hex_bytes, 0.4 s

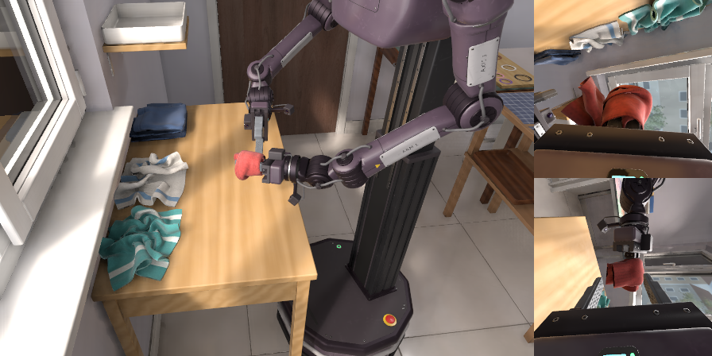R -20 623 898, -2 17 -99, -1 -99 -17, 68. L -65 619 813, -96 7 27, -28 -28 -92, 4. Base. Camera 1577, 0 64 77, 100 0 0

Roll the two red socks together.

80080080080080080060B800800800800800800FFF800800800
